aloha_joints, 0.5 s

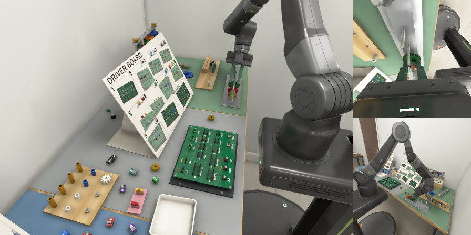R joints 58 50 84 19 72 27, 286 -355 861, 5 50 -86, -100 9 0, 22. Torso joints 460. Camera 305 602 1372, 20 -76 -62, -97 -26 1
[1.017, 0.873, 1.462, 0.325, 1.255, 0.468, 0.20, 0.460]

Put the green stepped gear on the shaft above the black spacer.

[1.016, 0.875, 1.462, 0.326, 1.254, 0.469, 0.33, 0.460]
